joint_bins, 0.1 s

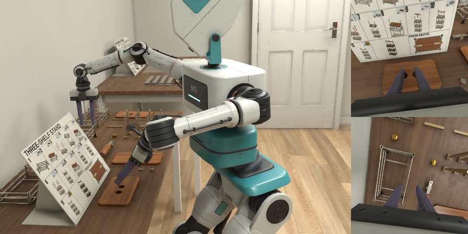R joints -53 120 19 53 -52 73 -91, 447 -639 124, -1 0 -100, -92 40 1, 46. L joints 85 5 -109 112 37 -73 95, 422 -102 56, 56 -28 -78, -45 -89 0, 35. Torso joints 254. Base. Camera 690 1235 729, -34 -89 -31, -93 37 -4

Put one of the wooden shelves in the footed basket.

127 128 128 127 129 126 131 92 127 127 126 127 125 129 127 70 128 128 128 128
